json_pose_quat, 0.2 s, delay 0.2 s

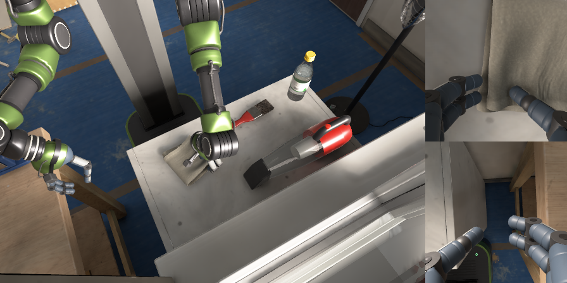R 472 -330 951, 31 1 -95, 3 -100 0, 30, tips 0 -24 146, 12 23 147, -12 23 147. L 528 33 814, 0 0 -100, -96 -28 0, 32, tips 0 25 145, 12 -24 146, -12 -24 146. Camera 866 -78 1633, -43 18 -89, 46 89 -5
{"right": {"position": [0.472, -0.330, 0.951], "rotation": [0.003, -0.988, -0.016, -0.155], "gripper": 0.030, "thumb": [0.000, -0.024, 0.146], "index": [0.012, 0.023, 0.147], "middle": [-0.012, 0.023, 0.147]}, "left": {"position": [0.528, 0.033, 0.814], "rotation": [0.002, -0.801, 0.599, 0.000], "gripper": 0.032, "thumb": [0.000, 0.025, 0.145], "index": [0.012, -0.024, 0.146], "middle": [-0.012, -0.024, 0.146]}}

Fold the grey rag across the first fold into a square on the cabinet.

{"right": {"position": [0.472, -0.330, 0.952]}, "left": {"position": [0.527, 0.033, 0.815]}}
